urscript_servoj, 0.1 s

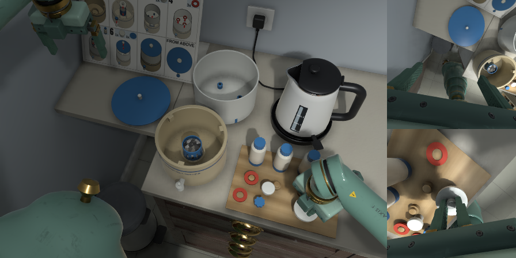R joints 82 82 -91 123 -128 94 -116, 356 -383 54, 0 0 -100, -77 -64 0, 17. L joints 122 23 -97 59 159 -134 87, 560 189 353, 0 0 -100, 0 -100 0, 110. Torso joints 364. Camera 60 -184 919, 49 12 -86, 14 -99 -6
servoj([1.4238, 1.4354, -1.5893, 2.1386, -2.2342, 1.6331, -2.0324]) # right
rq_move(216) # right
servoj([2.1346, 0.3955, -1.6886, 1.0299, 2.7749, -2.3363, 1.5220]) # left
rq_move(0) # left
set_torso([0.364])

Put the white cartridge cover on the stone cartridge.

servoj([1.5030, 1.4197, -1.5272, 2.1658, -2.2183, 1.7903, -2.0797]) # right
rq_move(254) # right
servoj([2.1335, 0.3947, -1.6883, 1.0273, 2.7741, -2.3365, 1.5203]) # left
